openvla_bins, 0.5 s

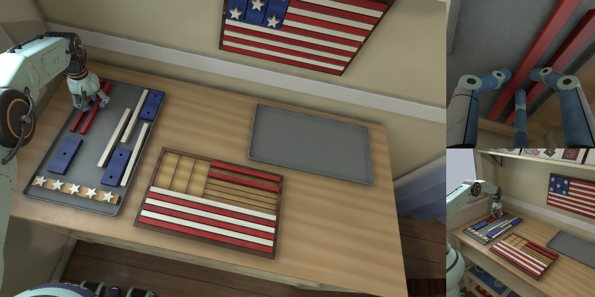R -458 -161 913, -11 46 88, -97 -23 0, 32, tips 0 -24 147, 21 12 147, -21 12 147. Base. Camera 1647, 10 -46 -88

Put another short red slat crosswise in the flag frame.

130 131 133 128 128 128 57 128 128 128 128 128 128 128 128 128 128 128 128
